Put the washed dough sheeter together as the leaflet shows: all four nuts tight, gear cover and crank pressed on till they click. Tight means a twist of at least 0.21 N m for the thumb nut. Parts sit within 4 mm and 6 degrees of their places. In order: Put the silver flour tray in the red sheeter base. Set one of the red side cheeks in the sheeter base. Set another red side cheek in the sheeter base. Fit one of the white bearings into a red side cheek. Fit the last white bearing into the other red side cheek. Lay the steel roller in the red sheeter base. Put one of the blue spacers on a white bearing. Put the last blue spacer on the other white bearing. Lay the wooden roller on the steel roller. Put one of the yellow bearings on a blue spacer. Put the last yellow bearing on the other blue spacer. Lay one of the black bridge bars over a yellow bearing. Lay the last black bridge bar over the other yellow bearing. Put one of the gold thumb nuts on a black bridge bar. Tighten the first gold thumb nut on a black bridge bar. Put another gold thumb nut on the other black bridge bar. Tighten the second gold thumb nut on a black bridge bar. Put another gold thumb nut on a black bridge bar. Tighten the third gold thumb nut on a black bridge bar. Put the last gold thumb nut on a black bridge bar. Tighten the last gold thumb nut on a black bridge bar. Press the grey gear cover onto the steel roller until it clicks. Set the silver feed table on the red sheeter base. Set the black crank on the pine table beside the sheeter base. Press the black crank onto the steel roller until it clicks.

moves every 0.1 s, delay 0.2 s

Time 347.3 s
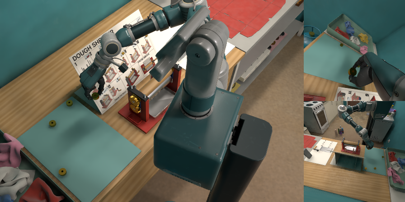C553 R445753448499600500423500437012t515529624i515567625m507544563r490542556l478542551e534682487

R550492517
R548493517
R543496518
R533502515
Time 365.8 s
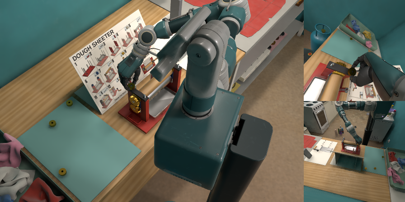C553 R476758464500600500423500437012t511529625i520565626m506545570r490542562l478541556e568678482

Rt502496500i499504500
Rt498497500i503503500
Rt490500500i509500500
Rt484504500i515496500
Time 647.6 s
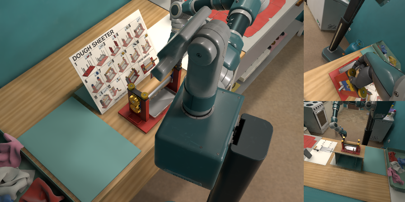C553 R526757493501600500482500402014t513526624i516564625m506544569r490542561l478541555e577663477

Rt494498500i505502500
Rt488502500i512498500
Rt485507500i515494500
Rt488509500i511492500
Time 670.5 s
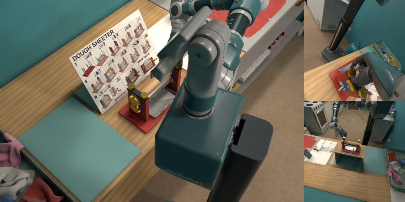C553 R526758493501600500482500402011t506528624i523563626m506544569r490542561l478541555e577663477

Rt507510497
Rt502498499i498502499
R501499498t500495500i499505500
Rt498496500i501504500
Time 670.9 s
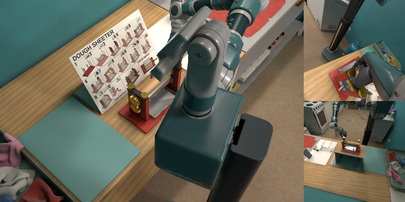C553 R526758493501600500482500402013t515526624i516564626m506544569r490542561l478541555e577663477

Rt493499500i507501500
Rt487503500i513497500
Rt485507500i515493500
Rt490508500i510492500
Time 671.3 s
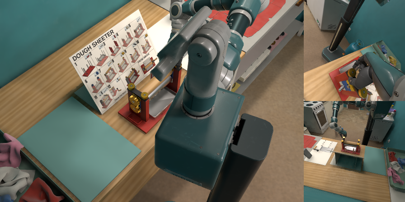C553 R526758493501600500482500402019t513522624i517569625m506544569r490542561l478541555e577663477

Rt498509500i502492499
Rt505510499i496491498
Rt508510499i494490497
Rt509506500i495493498
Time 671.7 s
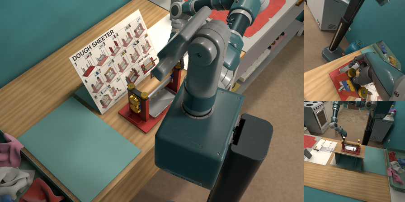C553 R526758493501600500482500402007t499530624i532560625m506544569r490542561l478541555e577663477

Ri495494498
Rt509505499i494494498
Rt510505498i494495497
Rt511506498i493495497
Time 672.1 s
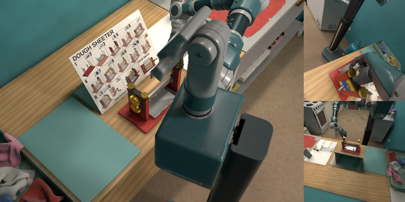C553 R526758493501600500482500402004t501532624i529558625m506544569r490542561l478541555e577663477

Rt511507498i493494497
Rt511508498i494493498
Rt510509498i495492498
Rt509510497
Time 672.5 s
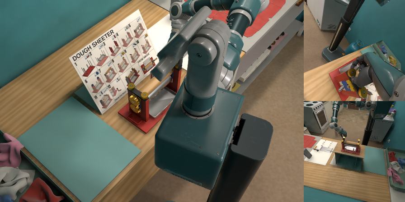C553 R526758493501600500482500402011t507528624i522562625m506544569r490542561l478541555e577663477

Rt504499500i497502500
Rt502496500i499505500
hold
Rt496498500i505503500
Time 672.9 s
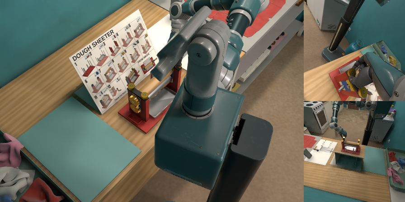C553 R526758493501600500482500402013t514526624i516564626m506544569r490542561l478541555e577663477

Rt489501500i511499500
Rt484505500i514495500
Rt486508499i512493499
Rt494509499i505492499
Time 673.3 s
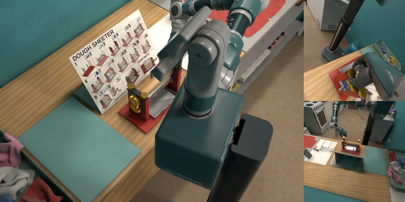C553 R526758493501600500482500402019t510522624i521568626m506544569r490542561l478541555e577663477

Rt503510499i498491498
Rt508510499i494489498
Rt509506500
Ri495494498
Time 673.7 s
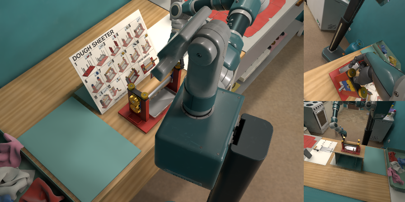C553 R526758493501600500482500402006t498531624i532560625m506544569r490542561l478541555e577663477

Rt509505500
Rt510505499i494495497
Rt511505498i493495497
Rt512506498i493494497
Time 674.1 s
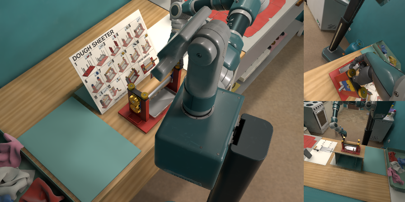C553 R526758493501600500482500402005t501532624i528558625m506544569r490542561l478541555e577663477

Rt512507498i494493498
Rt512509498i495492498
Ri496492498
Rt505500500i496501500
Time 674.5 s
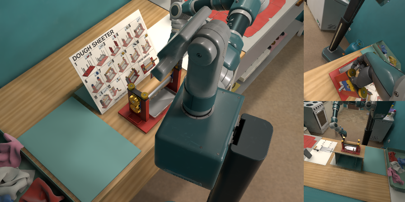C553 R526758493501600500482500402012t508527624i521563625m506544569r490542561l478541555e577663477

Rt503498500i498503500
Rt502496499i499505499
Rt498497499i502504499
Rt492500500i508501500
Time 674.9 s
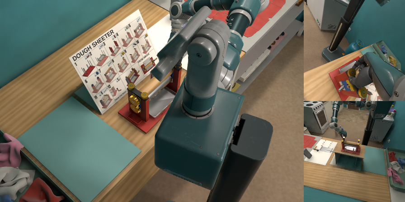C553 R526758493501600500482500402016t514524624i515565626m506544569r490542561l478541555e577663477

Rt486504500i513496500
Rt485508500i514493500
Rt491508500i508492500
Rt500509500i501492500
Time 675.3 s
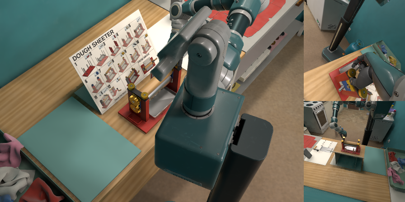C553 R526758493501600500482500402018t507523624i524567625m506544569r490542561l478541555e577663477

Rt506510499i495490498
Rt508510499i494490497
Rt508506500i495493498
Rt509505500i495494498
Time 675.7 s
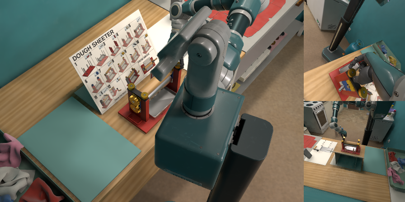C553 R526758493501600500482500402005t499532624i531559625m506544569r490542561l478541555e577663477

Rt510505499i495494497
Rt511505498i494494497
Rt512506498i494494497
Rt512507498i493494497
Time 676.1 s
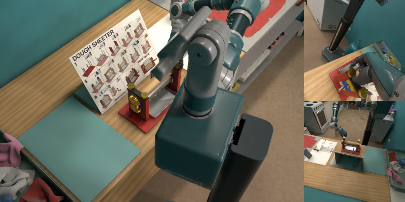C553 R526758493501600500482500402006t501531624i528559626m506544569r490542561l478541555e577663477

Rt512509498i494493497
Ri495492497
Rt509511497
Rt504499499i497502500
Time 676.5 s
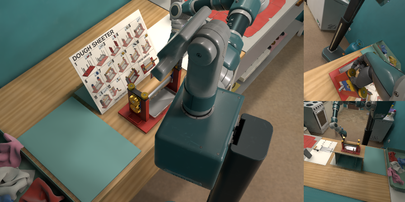C553 R526758493501600500482500402013t509526624i520564625m506544569r490542561l478541555e577663477

Rt503496499i499505500
Rt500497500
Rt494499500i505502500
R500500499t488502500i512498500
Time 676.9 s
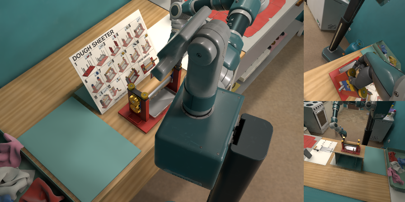C553 R526758493501600500482500402017t515524624i515566625m506544569r490542561l478541555e577663477

Rt485506500i515494500
Rt488508500i511492500
Rt496509500i504492499
Rt504510500i497491499
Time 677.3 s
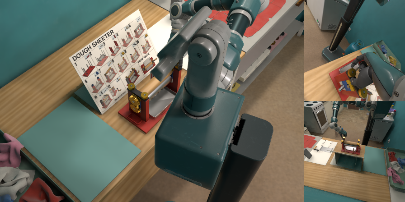C553 R526758493501600500482500402016t504524624i527566625m506544569r490542561l478541555e577663477

Rt508510499i494490498
Rt509506500
Ri495493498
Rt509505499i494494497
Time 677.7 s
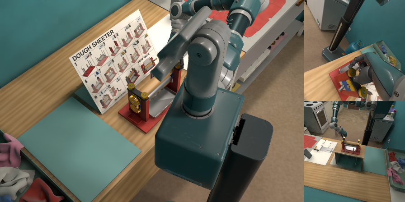C553 R526758493501600500482500402004t500532624i530558625m506544569r490542561l478541555e577663477

Rt510505499i493494497
Rt511506498i493494497
Rt512507498i493494497
Rt512508498i494493497
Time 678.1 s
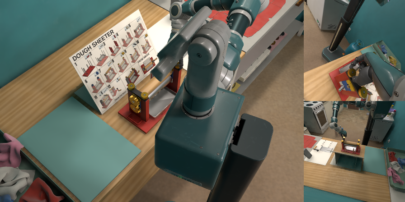C553 R526758493501600500482500402007t503530624i526560626m506544569r490542561l478541555e577663477

Rt511509497i494492497
Rt510510497
Rt505500500i497500500
Rt503498500i499503500
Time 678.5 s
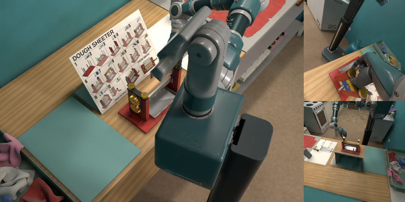C553 R526758493501600500482500402014t510526624i518564625m506544569r490542561l478541555e577663477

Rt502497500i500504500
Rt497498500i503503500
Rt490501500i509500500
Rt485505500i514496500
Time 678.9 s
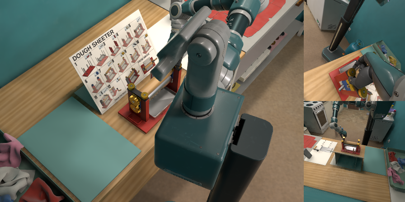C553 R526758493501600500482500402018t515523624i515567625m506544569r490542561l478541555e577663477

Rt486508500i514493500
Rt493508499i507492499
Rt501509499i499491498
Rt507510499i494490498
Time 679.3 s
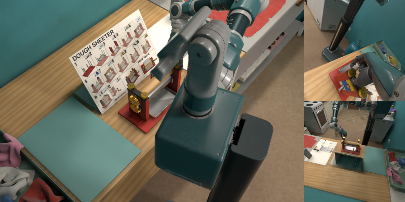C553 R526758493501600500482500402013t500526624i530565626m506544569r490542561l478541555e577663477

Rt508510499i494490498
Rt509506500i495492498
Rt510506500i495493498
Rt511505499i494494497
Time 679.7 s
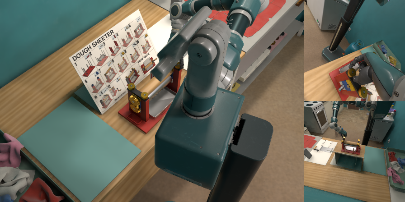C553 R526758493501600500482500402004t500532624i530559625m506544569r490542561l478541555e577663477

Rt511506499i493494497
Rt512506498i493493497
Rt512507498i493492497
Rt512508498i494491497
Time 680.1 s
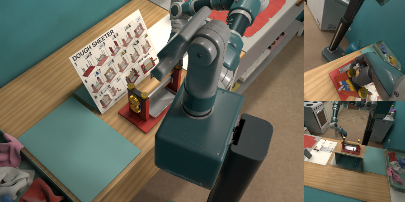C553 R526758493501600500482500402009t503530624i526562626m506544569r490542561l478541555e577663477

Rt510510498i495491497
Rt508511497
Rt503498499i498502499
Rt503495500i500504500
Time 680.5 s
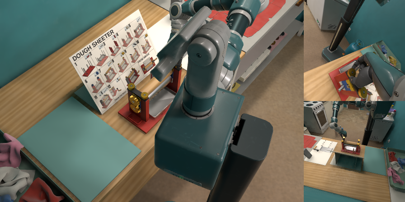C553 R526758493501600500482500402013t512526624i517564626m506544569r490542561l478541555e576663477

Rt501496500i502504500
Rt494499500i507501500
Rt487503500i512497500
Rt485507500i514493500
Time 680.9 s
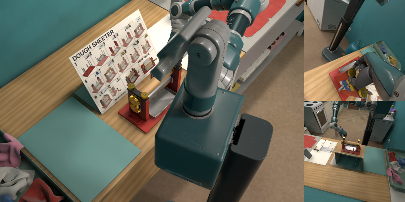C553 R526758494501600500482500402019t515522624i516568625m506544569r490542561l478541555e577663477

Rt490508500i510492500
Rt498509500i502492499
Rt505510499i496491498
Rt508510499i494490497
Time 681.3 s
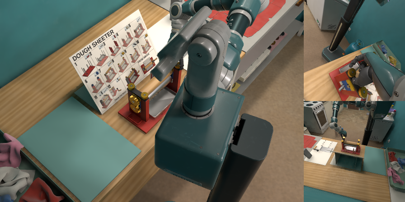C553 R526758493501600500482500402011t499528624i532563626m506544569r490542561l478541555e577663477

Rt509506500i495493498
Ri495493498
Rt510505499i494494498
Rt510505498i493494497
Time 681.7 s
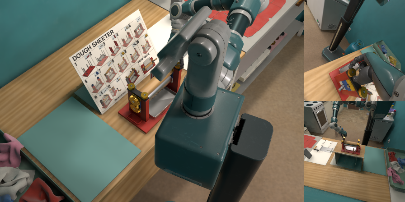C553 R526758494501600500482500402004t500533624i530558625m506544569r490542561l478541555e577663477

Rt512506498i493494497
Rt513507498i493493497
Rt513507498i493493497
Rt513508498i494492497
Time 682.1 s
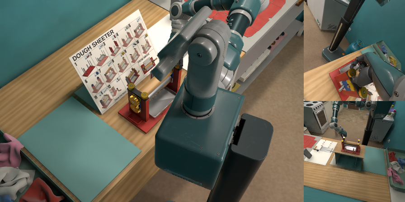C553 R526758493501600500482500402009t503529623i525561625m506544569r490542561l478541555e577663477

Ri496491497
Rt508508498i499493498
Rt506501500i499499500
Rt506495500i499505500
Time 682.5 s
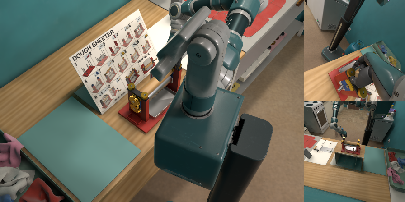C553 R525758493501600500482500402011t509527623i517563625m506544569r490542561l478541555e576663477

Rt506494500i499506500
hold
hold
hold
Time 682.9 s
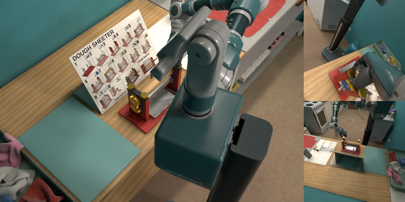C553 R526758494501600500482500402018t514523623i515567625m506544569r490542561l478541555e577663477

R500500498
Rt500501500m500500501r500499501l500499501
Rt500501501i500501500m500499504r500500502l500500502
Rt500502501r500500502l500500502
Rt500499501i500502500m500499503r500500502
R500500500501500501500i500502500m500500502l500500501
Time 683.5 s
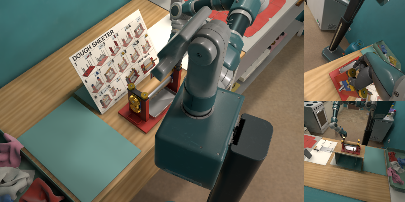C553 R526758493501600500482500402020t515522623i515570625m506544570r490542562l478540556e577663477

Rt500503500i500497500r500498503l501499502
Rt500505500i500496500
Rt500505500i500496500
Rt500504500i500495500
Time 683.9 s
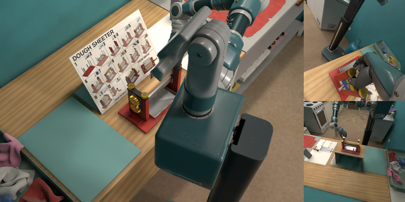C553 R526758494500600501482501402020t515522624i515571625m507543574r490541565l478540558e577663477

Rt500499500
Ri500495500
Rt500510498i501492498r500500499
Rt502525493i504478492m500500497r500500497l500500498
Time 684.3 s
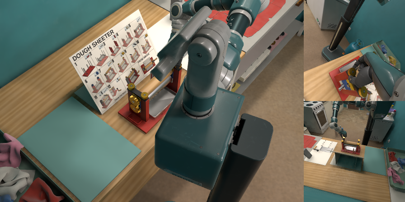C553 R526758494500600501482501402015t515525625i515566626m507543574r490540566l479539559e577663477

Rt504537485i506467484
Rt504537483i506465482m500500497r500500497l501500497
Rt504538483i506464481m500500497r500500497
Rm500500497r500500497l501500498
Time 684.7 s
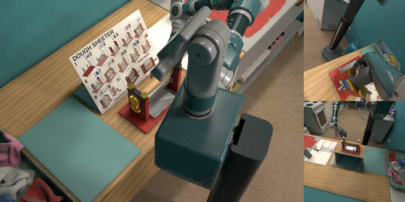C553 R526758494500600501482501402011t516528624i516564625m507543571r490540564l479540557e577663477

Rm500500497r500500497l500500498
Rm500500497r500500497l500500498
hold
Rm500500497r500501498l500501498
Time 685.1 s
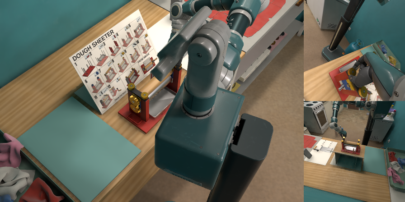C553 R526758494500600501482501402011t515528624i515564625m507544568r491540560l479540554e577663477

hold
hold
R500500499500502500500m500501498r499501499l500501499
R500500499500505500500
R500500499500507500500
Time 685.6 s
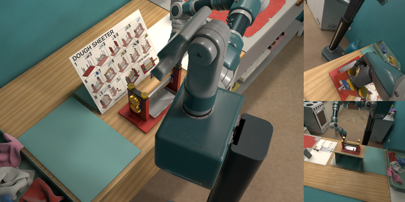C553 R526758494500600501482501402011t515528624i515564625m507544564r491541558l479541552e577663477

R500500499500508500500r500501499l500501499
R500499499500508500500
R500499499500508500500
R500499499500507500500
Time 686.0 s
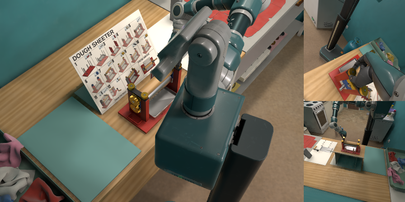C553 R526758494500600501475501403011t514528624i515564625m507545563r490541557l478542552e577662476

R499499499500507500500
R499499499500508500500
R499499499501508501500t510538483i507465482r500501499
R499498499501508501500
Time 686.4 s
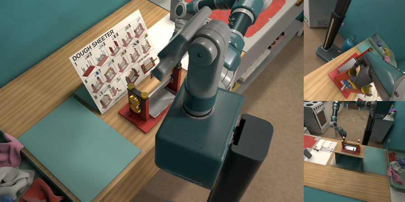C553 R526758494500600500464500407011t511529624i516564625m507545563r490542556l478542551e578660476

R499498499500508500500
R499499500500508500500
R499499500500508500500t513538483i507465483
R499499500501507500500
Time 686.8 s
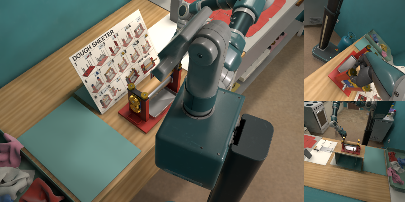C553 R526758493500600500455500411011t510529624i515564625m507545563r490543555l478542551e579658475

R499499500500505500500
R499499500500504501500
R499499500500503501500t514538482
R499499500501503500500
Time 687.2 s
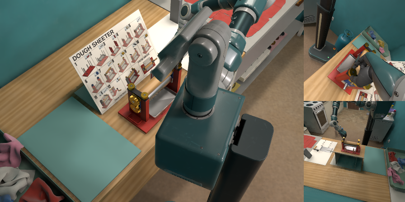C553 R526758493501600501448501415011t510529624i516564625m507545563r490543555l478542551e580657474

R499499500501503500500
R499499500500503500500t515538482i507466483
R499499500500503500500
R499499500500504500500
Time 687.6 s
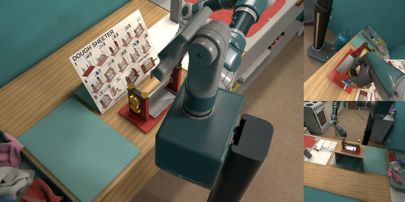C553 R526758493500600500445500416011t510529624i516564625m507545563r490543555l478542551e580657474

hold
R499499500500504500500
R500500499500500500500
hold
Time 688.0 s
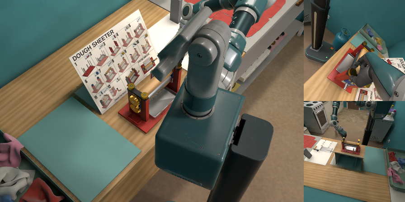C553 R526758493500600500442500419011t512529624i515564625m507545563r490543555l478542551e580656473

Rt515539482i507466484
hold
hold
Rt514535485i506469486
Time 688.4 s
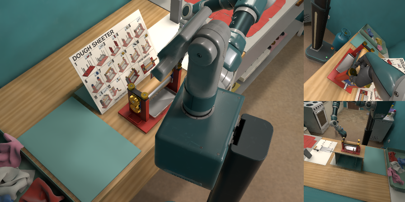C553 R526758493500600500443500418011t512529624i515564625m507545563r490543555l478542551e580656473

Rt507517495i502485495
Rt500499500i500501500
hold
Rt501498500i500501500
Rt501498500i500501500
Rt501497500i500503500
Rt502491500i500510500m500499505r500499504l501498503
Rt502490500i500512500m500498507l501497504
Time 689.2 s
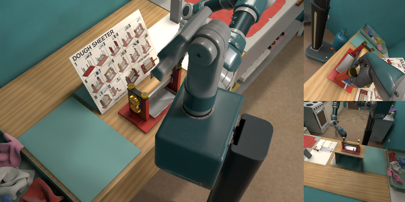C553 R526758494500600500442500418015t512526624i515567625m507545563r490543555l478542551e580656473

Rt502493500i500507500m500498507r500498507l500499504
Ri500501500m499500506r500499504l500499502
Rl500500502
Rm500501503r500500502
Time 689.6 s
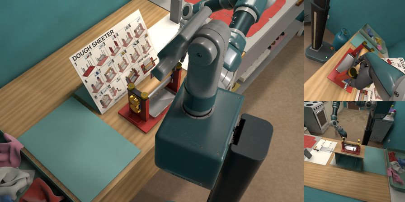C553 R526758494500600500442500419029t514516624i515578626m507542569r490541560l479540555e580656473

Rt500501500l500500502
Rt500501500r500500502
Rr500500502l500500502
hold
Rl500499502
R500497498
